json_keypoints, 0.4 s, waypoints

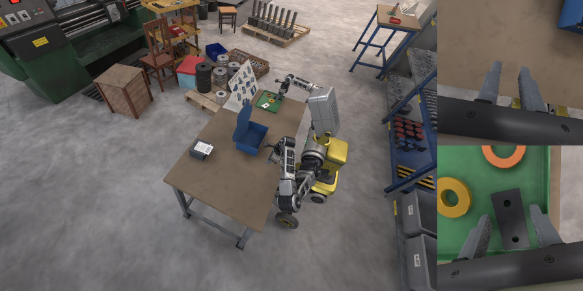R 425 -578 18, 20 3 -98, 11 -99 -1, 52. L 275 244 164, 24 0 -97, 0 -100 0, 24. Base. Camera 279 917 1081, 27 -54 -79, -88 -47 2
{"right": {"points": [400.8, -581.3, 135.9, 421.2, -542.1, 18.6, 429.4, -613.5, 18.2]}, "left": {"points": [246.6, 244.0, 280.4, 275.5, 222.1, 163.9, 275.4, 266.5, 164.0]}, "base": [0.0, 0.0, 0.000]}

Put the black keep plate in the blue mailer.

{"right": {"points": [400.8, -581.4, 136.0, 423.5, -562.1, 18.7, 427.1, -593.7, 18.5]}, "base": [-0.1, 0.0, 0.000]}
